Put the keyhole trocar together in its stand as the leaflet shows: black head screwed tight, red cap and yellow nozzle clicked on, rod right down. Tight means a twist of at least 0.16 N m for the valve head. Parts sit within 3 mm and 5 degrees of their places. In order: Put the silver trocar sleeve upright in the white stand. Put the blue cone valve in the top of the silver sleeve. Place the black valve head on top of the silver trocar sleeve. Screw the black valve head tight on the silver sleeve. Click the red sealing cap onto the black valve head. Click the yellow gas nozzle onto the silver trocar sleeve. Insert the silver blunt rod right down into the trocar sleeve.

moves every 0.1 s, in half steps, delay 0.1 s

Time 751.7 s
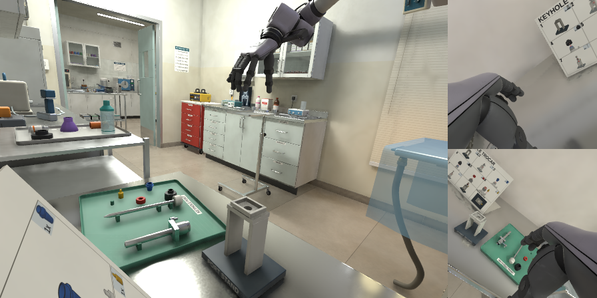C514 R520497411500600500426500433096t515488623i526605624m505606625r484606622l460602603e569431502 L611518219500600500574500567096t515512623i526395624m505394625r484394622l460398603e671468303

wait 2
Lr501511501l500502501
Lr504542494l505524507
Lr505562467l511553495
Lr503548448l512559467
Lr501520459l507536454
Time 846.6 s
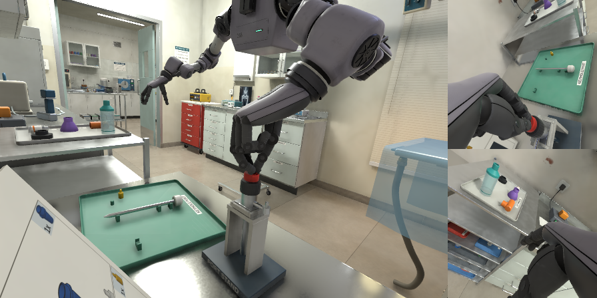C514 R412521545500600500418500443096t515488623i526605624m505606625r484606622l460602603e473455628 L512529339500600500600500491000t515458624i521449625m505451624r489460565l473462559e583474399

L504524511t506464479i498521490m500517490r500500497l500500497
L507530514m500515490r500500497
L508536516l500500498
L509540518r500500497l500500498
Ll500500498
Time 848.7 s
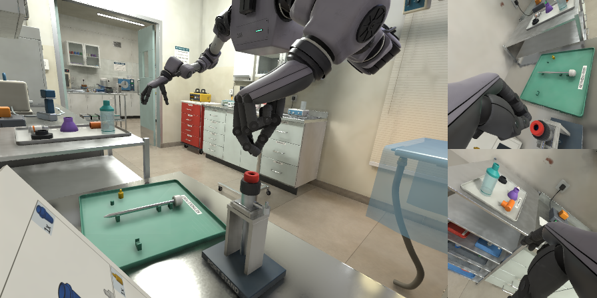C514 R412521545500600500418500443096t515488623i526605624m505606625r484606622l460602603e473455628 L512522339500600500600500491000t514455623i521450625m505454623r488457556l472460551e586470397

L442522545500498500500t501512501i501488500m500483502r500501505l500501506
L418536562501494502500t500521502i501486501m500485502r500502507l500500506
L407544570499494503500t500519503i501486501m500484503r500501506l500501504
L403548574499494503500r500501504l500501503
L403550574499494503500m500495500
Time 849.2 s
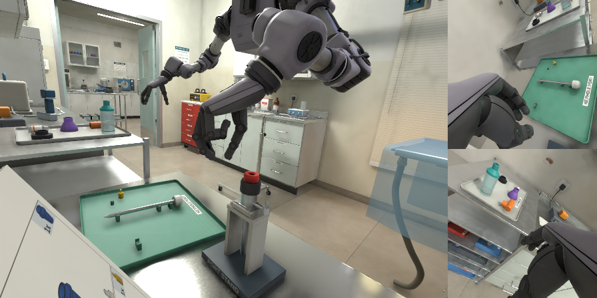C514 R412521545500600500417500443096t515488623i526605624m505606625r484606622l460602603e473456628 L495529352499600500600501494021t515471624i522435626m505436625r489460564l473461558e574484406

L404552569499494503500t500501500
L404552569499494503500
L403554572501492504500
L405554571499492504500
L402558574499494503500
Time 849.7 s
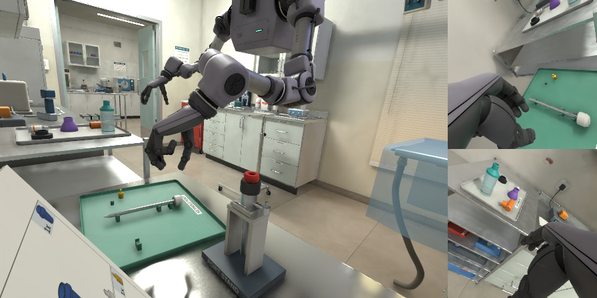C514 R412521545500600500418500443096t515488623i526605624m505606625r484606622l460602603e473456628 L468543371496600501600504500028t515474625i522431626m505431625r489460566l473462560e550497426

L400556575499494503500
L405552571499494503500
L415548565499494503500
L422546560499494503500
L436540551
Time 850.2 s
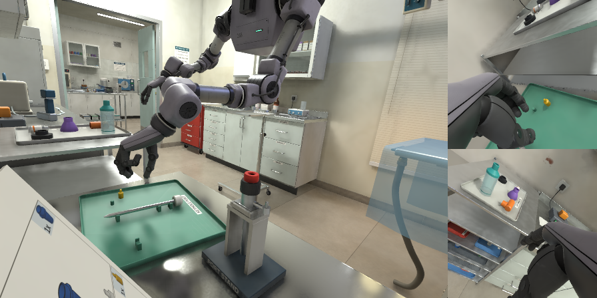C514 R412521545500600500418500443096t515488623i526605624m505606625r484606622l460602603e473456628 L442557391494600501600506506028t515474625i522431626m505431625r489460566l473462560e528496443

L452530537
L470518522
hold
hold
L502500499
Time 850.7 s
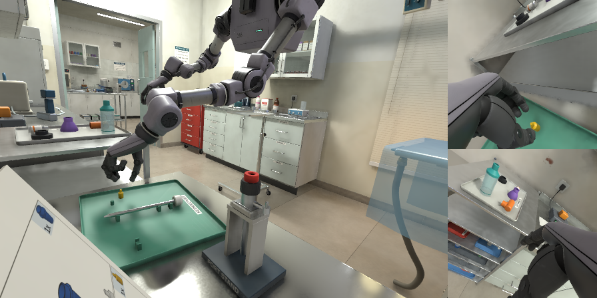C514 R412521545500600500418500443096t515488623i526605624m505606625r484606622l460602603e473455628 L431564399493600500600506507028t515474625i522431626m505431625r489460566l473462560e518492446

hold
L495512498
L487530494
L486540492498498501500
L494540496
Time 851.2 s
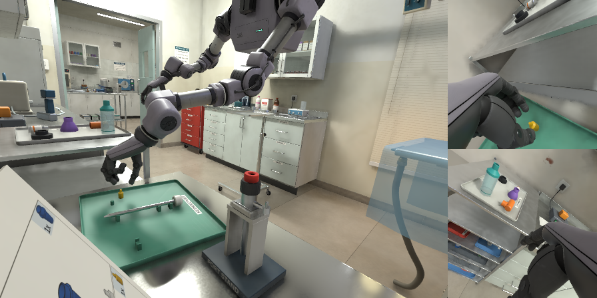C514 R412521545500600500418500443096t515488623i526605624m505606625r484606622l460602603e473455628 L430567399493600500600506507028t515474625i522431626m505431625r489460566l473462560e515490444

L501536502
L502526499
L499514498
L500506500
hold
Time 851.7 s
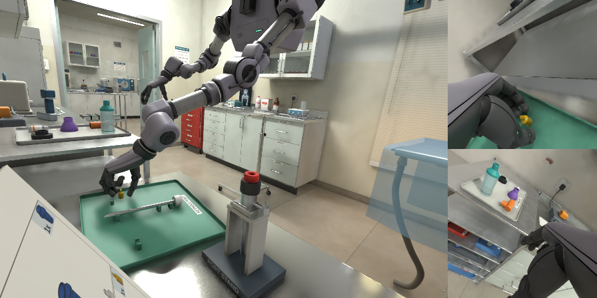C514 R412521545500600500418500443096t515488623i526605624m505606625r484606622l460602603e473455628 L429575398493600499599507508028t515474625i522431626m505431625r489460566l473462560e510485439

hold
hold
Lt500495500i500505500m500503500
Lt500494500i499506500m500505500
Lt500494500i499507500m500505500
Lt500495500i499507500m500505500
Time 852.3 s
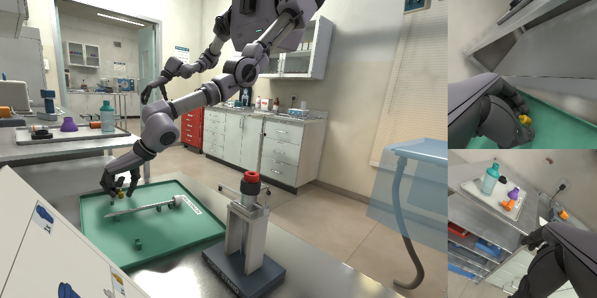C514 R412521545500600500418500443096t515488623i526605624m505606625r484606622l460602603e473455628 L429576398493600499599507508019t515470625i522436626m505435625r489460566l473462560e510485439

Lt500495500i499507500m500505500
Lt500495500i499507499m500505500
Lt500495500i499507499m500505500
Lt500500499i500502499m500505500
Lt500496499i500503499m500501500
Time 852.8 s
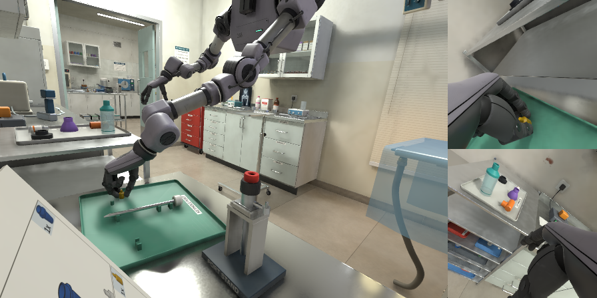C514 R412521545500600500418500443096t515488623i526605624m505606625r484606622l460602603e473455628 L429575398493600499599507508008t515466625i521444626m505442626r489460566l473462560e510485439

Lt501490497i500504498m500501498r500500499l500500499
Lt501489497r500500497l500500497
Lt501492498m500502499
Lr500500497l500500498
L498496501i500505499m500503499r500500497l500500498
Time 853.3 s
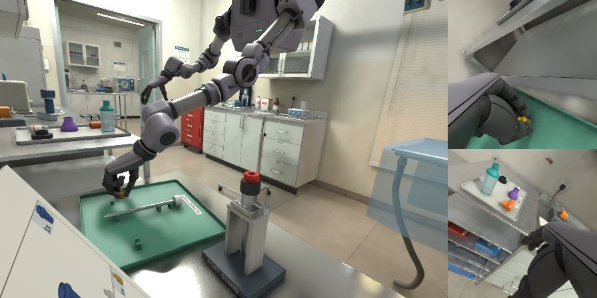C514 R412521545500600500418500443096t515488623i526605624m505606625r484606622l460602603e473455628 L429576398493600499599507508006t515464625i521444626m505441625r489460563l473462557e510485439

L500488500
L501480502r500499498l500499498
L501472502m500503499
L500466500l500499499
L500460500t501492498
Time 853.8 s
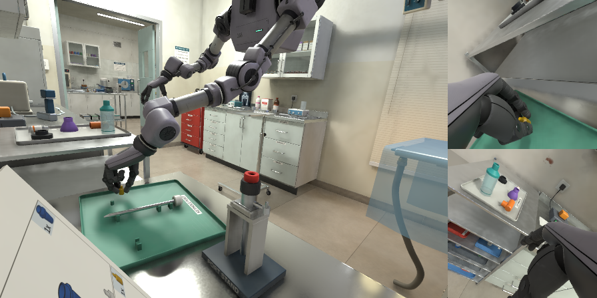C514 R412521545500600500418500443096t515488623i526605624m505606625r484606622l460602603e473455628 L429572399493600499599507508006t515464625i521444626m505442625r488459560l473461554e513488442

L501470502r500499499l500500499
hold
L499498498i500506498m500504498
Lr500500499
hold
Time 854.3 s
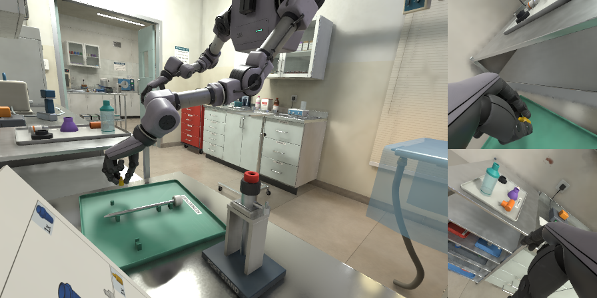C514 R412521545500600500418500443096t515488623i526605624m505606625r484606622l460602603e473455628 L429566399493600499599507508006t515464625i521444626m505442625r488458559l473461553e516491445

hold
L513490476502498499500t502489497
L526476450502494499500t503481493i499510496m500508497
L548460423500490500500t504472488i499515494m500512494l500499499
L565450410502486499500t504472488m500513494r500500499
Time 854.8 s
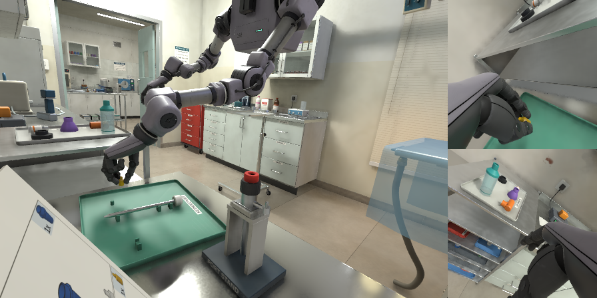C514 R412521545500600500418500443096t515488623i526605624m505606625r484606622l460602603e473455628 L432563393493600500599507510005t515464625i521445626m505442625r488458558l473461553e518491443

L579446403501484497500t503472487i499515493m500514493r500499498l500499498
L581446402501482497500
L585446407502482499500i499514494
L590446409504480499500
L594448412503480497500
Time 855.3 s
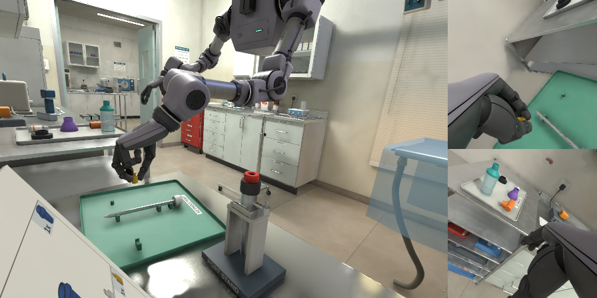C514 R412521545500600500418500443096t515488623i526605624m505606625r484606622l460602603e473455628 L452549368494600499597506525003t515462624i521447625m505442625r488457556l472460551e534495431

L594450414503480497500
L598450417501478497500
L600452419501478497500
L604456424502480499500
L609460424502480499500
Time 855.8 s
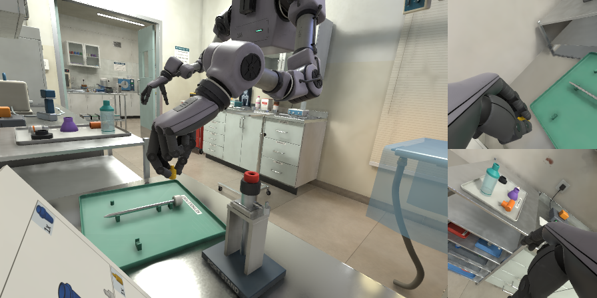C514 R412521545500600500418500443096t515488623i526605624m505606625r484606622l460602603e473455628 L479535345497600501590503544002t515462624i521447625m505442625r488457556l472460551e555492415

L611470432504482499500t503473488m500516492
L615478441504482499500
L612502461502484499500
L598526488500488500500
L561538510500492500500
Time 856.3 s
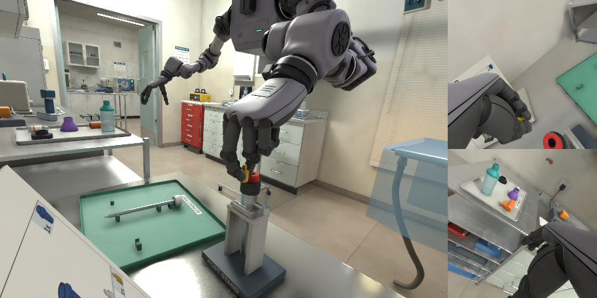C514 R412521545500600500418500443096t515488623i526605624m505606625r484606622l460602603e473455628 L509528329497600502581501559002t515462624i521447625m505442625r488457556l472460551e582479404

L530536519500494500500
L507522514
hold
L500502500
hold
